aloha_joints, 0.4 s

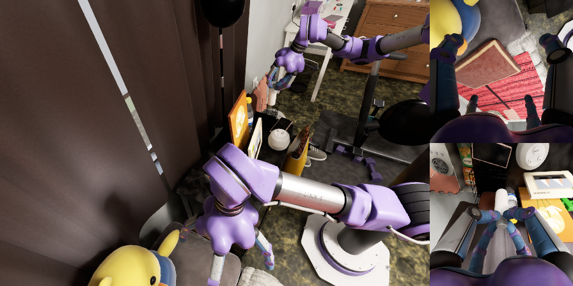R joints 9 51 123 93 -130 46, 522 -430 1007, 31 -10 -94, 87 43 24, 19, tips 0 -16 177, 18 0 177, 1 23 178, -22 -2 178. L joints 55 -1 60 44 -143 128, 758 298 1007, 8 19 -98, -24 -95 -20, 195, tips 0 110 179, 110 0 179, 0 -110 179, -110 0 179. Camera 743 452 1568, 7 -67 -74, -100 -4 -6
[0.957, -0.017, 1.054, 0.768, -2.494, 2.230, 1.00, 0.000, 0.110, 0.179, 0.110, 0.000, 0.179, 0.000, -0.110, 0.179, -0.110, 0.000, 0.179, 0.152, 0.891, 2.141, 1.629, -2.276, 0.805, 0.10, 0.000, -0.016, 0.177, 0.018, 0.000, 0.177, 0.001, 0.023, 0.178, -0.022, -0.002, 0.178]

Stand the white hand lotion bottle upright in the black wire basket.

[0.957, -0.018, 1.054, 0.767, -2.495, 2.230, 1.00, 0.000, 0.110, 0.179, 0.110, 0.000, 0.179, 0.000, -0.110, 0.179, -0.110, 0.000, 0.179, 0.118, 0.972, 2.087, 1.576, -2.143, 0.762, 0.02, -0.001, -0.012, 0.174, 0.017, 0.001, 0.176, -0.006, 0.008, 0.170, -0.009, 0.006, 0.171]
